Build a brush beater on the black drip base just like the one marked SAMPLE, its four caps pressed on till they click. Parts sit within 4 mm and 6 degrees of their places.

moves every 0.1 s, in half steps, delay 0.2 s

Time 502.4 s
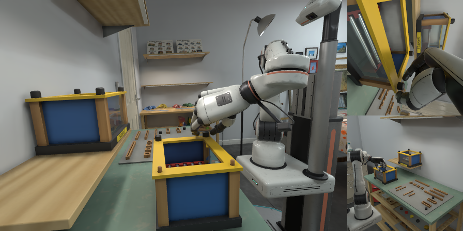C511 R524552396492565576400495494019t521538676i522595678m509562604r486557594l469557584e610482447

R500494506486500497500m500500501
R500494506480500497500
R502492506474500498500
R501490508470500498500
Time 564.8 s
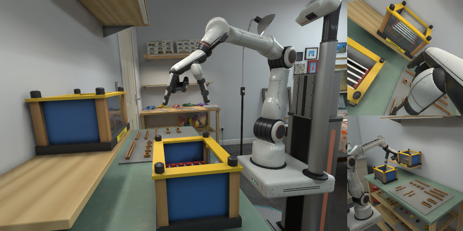C511 R509524419502600501400502497099t521485675i521648676m509562606r486557594l470556585e634481472

R496498524
hold
R500500502
R500500502500500500500
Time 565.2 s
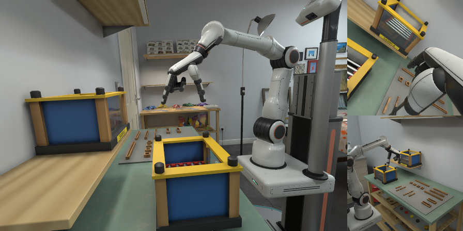C511 R508524426502600501400502497099t521485675i521648676m509562606r486557594l470556585e637482471

hold
hold
hold
hold
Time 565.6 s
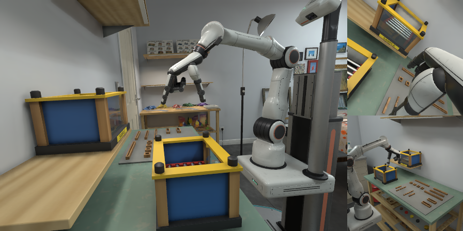C511 R508524426502600501400502497099t521485675i521648676m509562606r486557594l470556585e637482471

hold
hold
hold
hold
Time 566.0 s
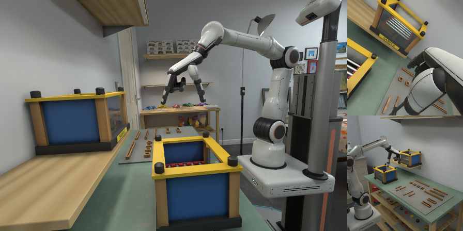C511 R508524426502600501400502497099t521485675i521648676m509562606r486557594l470556585e637482471

hold
hold
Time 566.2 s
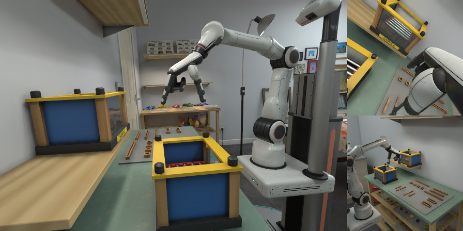C511 R508524426502600501400502497099t521485675i521648676m509562606r486557594l470556585e637481471

hold
hold
hold
hold
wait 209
done
